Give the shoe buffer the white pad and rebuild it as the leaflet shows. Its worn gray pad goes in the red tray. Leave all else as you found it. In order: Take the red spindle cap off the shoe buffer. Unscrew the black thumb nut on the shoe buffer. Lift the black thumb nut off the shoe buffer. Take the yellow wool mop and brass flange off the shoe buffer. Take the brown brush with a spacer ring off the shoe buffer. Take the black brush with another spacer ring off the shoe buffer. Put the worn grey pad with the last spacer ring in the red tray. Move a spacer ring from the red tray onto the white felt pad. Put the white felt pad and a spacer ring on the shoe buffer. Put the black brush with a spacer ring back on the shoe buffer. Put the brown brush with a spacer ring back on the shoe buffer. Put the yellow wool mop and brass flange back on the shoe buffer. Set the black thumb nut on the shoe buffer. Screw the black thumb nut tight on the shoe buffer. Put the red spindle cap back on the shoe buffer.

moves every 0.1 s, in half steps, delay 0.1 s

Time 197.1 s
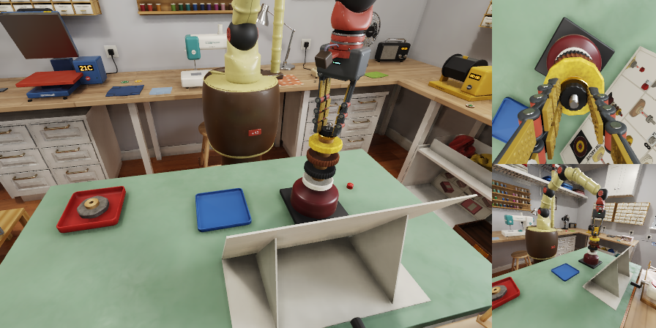C535 R549567392498600502572503431030e518455482

hold
hold
R498496502500526500500
R496496501500574500500
R497496504500614498500
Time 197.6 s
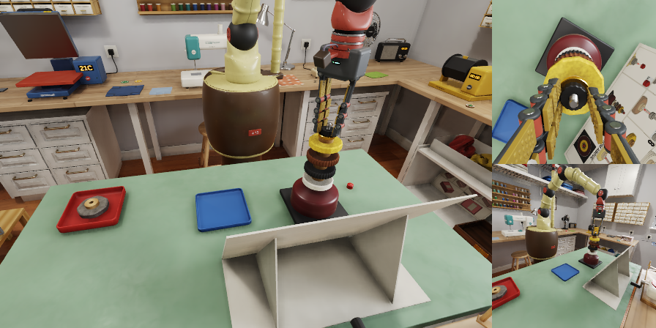C535 R549567392498600502565503424030e518455482

R501496506500632498500
R503496505498632500500
R498496502500632500500
R498496502502632498500
R497498504502632498500
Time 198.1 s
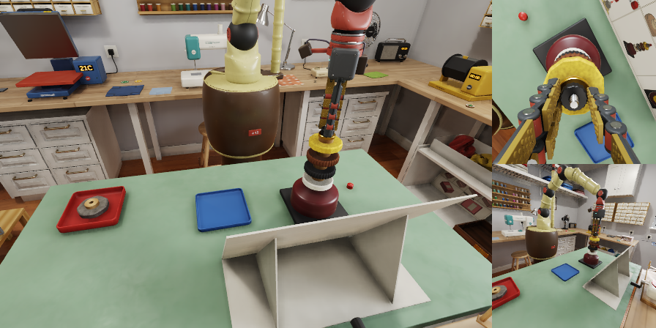C535 R550567394501600502462502408030e518455483

R499496504500630500500
R497496504500630502500
R498496502500632500500
R498496502500632500500
R498496502500632498500
